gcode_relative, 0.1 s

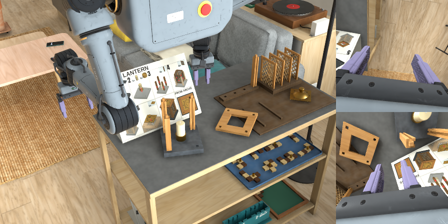R 240 -256 1069, 0 0 -100, 32 95 0, 39. L 275 280 1109, 0 0 -100, 0 100 0, 94. Base. Camera -991 533 1966, 72 -36 -59, -48 -87 -5

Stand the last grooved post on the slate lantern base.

T1 G91 G1 X5.6 Y-18.6 Z0.0 A0.0 B0.0 C1.1 S42.2
